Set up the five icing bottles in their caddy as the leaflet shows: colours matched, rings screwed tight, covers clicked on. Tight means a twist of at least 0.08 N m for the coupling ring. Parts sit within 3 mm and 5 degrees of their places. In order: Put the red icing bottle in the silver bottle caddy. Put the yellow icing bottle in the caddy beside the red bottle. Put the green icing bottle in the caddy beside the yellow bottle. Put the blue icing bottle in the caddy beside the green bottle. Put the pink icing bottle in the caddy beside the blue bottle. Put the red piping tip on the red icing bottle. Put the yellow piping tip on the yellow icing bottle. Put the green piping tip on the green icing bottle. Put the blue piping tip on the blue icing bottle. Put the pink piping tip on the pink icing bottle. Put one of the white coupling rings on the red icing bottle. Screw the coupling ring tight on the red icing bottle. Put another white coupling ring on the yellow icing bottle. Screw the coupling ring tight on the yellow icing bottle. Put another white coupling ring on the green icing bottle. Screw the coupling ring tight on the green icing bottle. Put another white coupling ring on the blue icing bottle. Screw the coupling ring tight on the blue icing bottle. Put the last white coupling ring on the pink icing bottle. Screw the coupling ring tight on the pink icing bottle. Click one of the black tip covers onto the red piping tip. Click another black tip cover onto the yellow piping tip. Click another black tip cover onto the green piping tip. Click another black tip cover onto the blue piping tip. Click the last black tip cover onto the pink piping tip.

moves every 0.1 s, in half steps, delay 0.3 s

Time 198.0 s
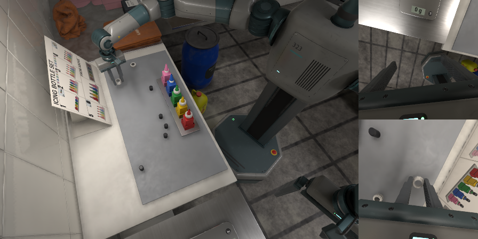C561 R423704422499600500421499438031e487629476 L585647261500600500431500572128e659616241

R638422484501376497500e527470547
R640426483501372497500e523472540
R642428482501370497500
R644434483501372497500
R646438482501374497500
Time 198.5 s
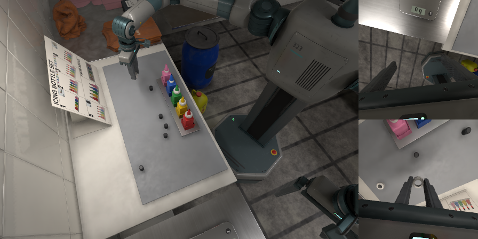C561 R449687419499600500486499401031e494623491 L585647261500600500431500572128e659616241

R646446482501382497500
R643456484501392497500
R626476485501412497500
R594500489501438497500
R561512493501464497500
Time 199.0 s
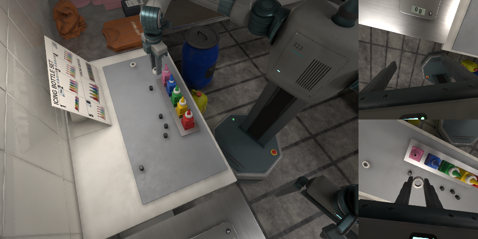C561 R477675415499600499567500426031e498618497 L585647261500600500431500572128e659616241

R531512496
hold
hold
hold
hold
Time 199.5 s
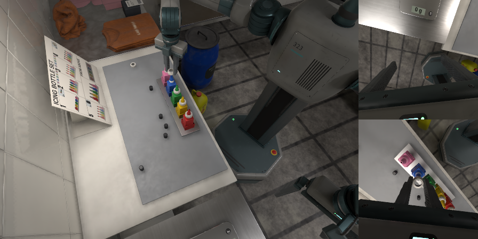C561 R492675413500600500588500453031e498618498 L585647261500600500431500572128e659616241

hold
hold
R502500499
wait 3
R501514502
R500530504
R500544504
R501548502
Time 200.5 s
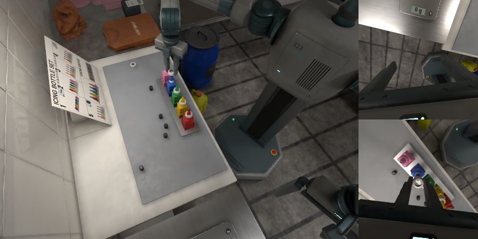C561 R493675413500600500589500454031e498618497 L585647261500600500431500572128e659616241

R503544501
R504536500
R503528501
R502522499
hold
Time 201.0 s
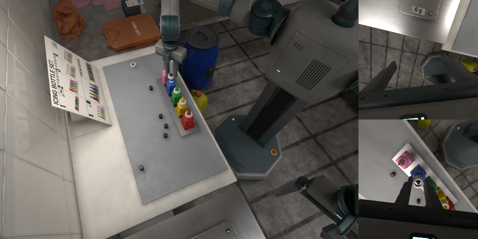C561 R492683414500600500589500453031e499620498 L585647261500600500431500572128e659616241

R502506499
hold
hold
R502504499500526500500
R502504499500558500500
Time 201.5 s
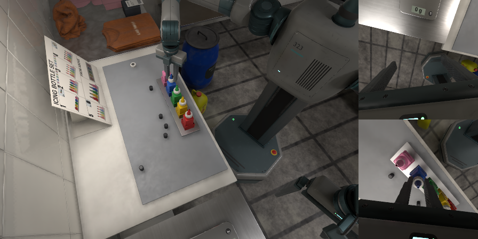C561 R492687414500600500589500453031e499620498 L585647261500600500431500572128e659616241

R502504499500596500500
R504504498500624500500
R501504497500642500500
R501504497500650500500e496498495
R501504497498652501500
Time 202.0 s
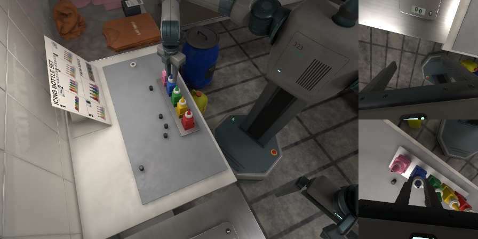C561 R492687413500600500568500427031e499620498 L585647261500600500431500572128e659616241

R499504498498652501500
R500504500500652500500
R498504501500652500500
R498504501500652500500
R498504501500652500500
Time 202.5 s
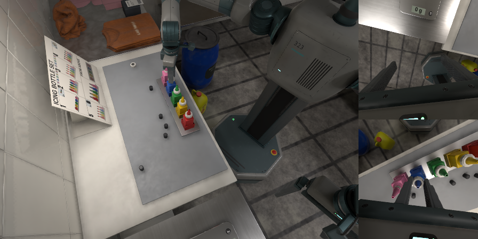C561 R492687413500600500472500404031e498620498 L585647261500600500431500572128e659615241

R496504502500654500500
R497504504498654501500
R497504504498654501500
R498504505500652500500
R498504505500652500500
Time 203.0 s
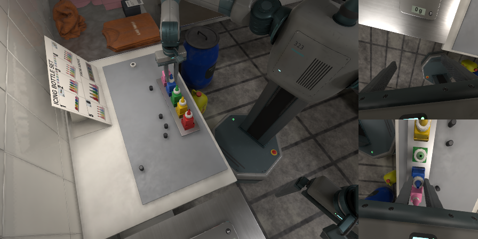C561 R492687412500600500402500478031e498621497 L585647261500600500431500572128e659615241

R500504504500652500500e496496497
R501504506500652500500
R503504505500652500500
R503504505500652500500
R503504505502652499500
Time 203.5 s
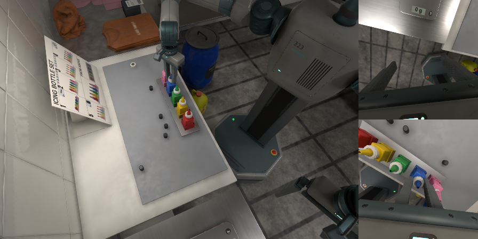C561 R491688413500600499433501575031e498621498 L585647261500600500431500572128e659615241

R504504505502652499500
R504504505502654499500
R506504504500648500500
R504504505500618500500
R504504503500578500500
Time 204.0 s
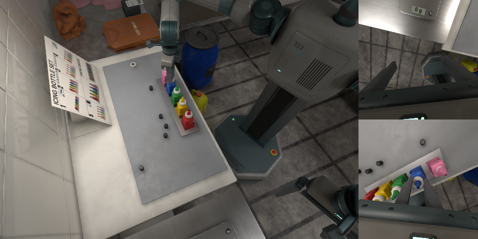C561 R491688413500600500533500595031e499620498 L585647261500600500431500572128e659616241

R504504503500542500500
hold
hold
hold
hold
